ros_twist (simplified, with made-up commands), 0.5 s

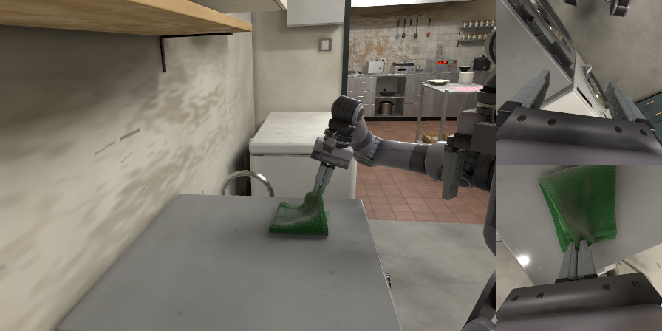R 288 -494 85, 23 -18 -96, 62 -73 29, 5. L 398 -69 220, 0 0 -100, 0 100 0, 94. Camera 932 122 434, -54 -79 -31, -82 58 -4

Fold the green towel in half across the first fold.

right_twist: {linear: {x: -0.033, y: -0.005, z: -0.029}, angular: {x: 0.00, y: 0.00, z: 0.00}}
right_gripper: {position: 0.005}
left_twist: {linear: {x: 0.000, y: 0.000, z: 0.000}, angular: {x: 0.00, y: 0.00, z: 0.00}}
left_gripper: {position: 0.094}
